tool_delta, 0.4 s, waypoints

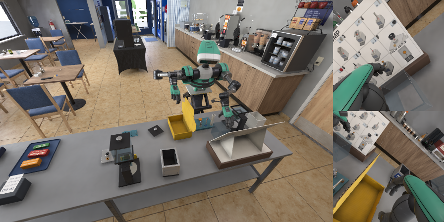R 85 667 999, 0 100 -1, 22 -1 -97, 46, tips 15 16 125, 24 77 126, 6 77 125, -10 40 66, -21 39 60. L 470 790 859, 0 100 0, -20 0 98, 96, tips 15 21 118, 21 -114 119, 4 -115 120, -12 -116 116, -29 -112 96. Base. Camera 963, 0 61 79, 100 1 0

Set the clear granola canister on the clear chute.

R500500500500500500501t500500500i500500500m500499500r500500499l500500500 L502496536t500500499i500500500m500500500 B500500500
